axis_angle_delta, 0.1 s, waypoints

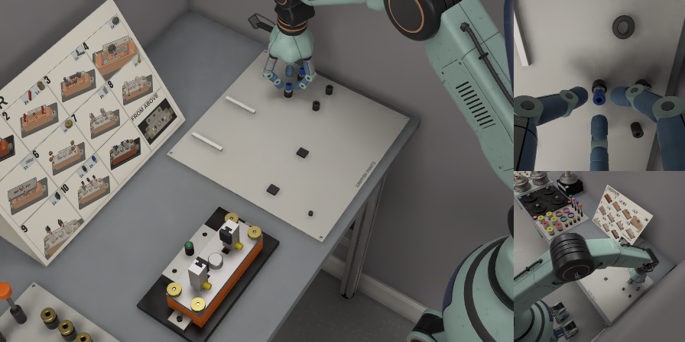R 562 -192 50, 0 0 -100, -51 -86 0, 27, tips 0 -22 146, 18 11 146, -18 11 146. Base. Camera 47 704 1153, 32 -49 -81, -83 -56 0

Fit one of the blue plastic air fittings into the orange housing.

position: 0.0 0.0 -0.5; rotation: 0.14 -0.34 0.93 0.3; gripper: 2.7; thumb: 0.0 0.0 0.0; index: -0.1 0.0 0.0; middle: 0.0 0.0 0.0
base: 0.0 0.0 0.0
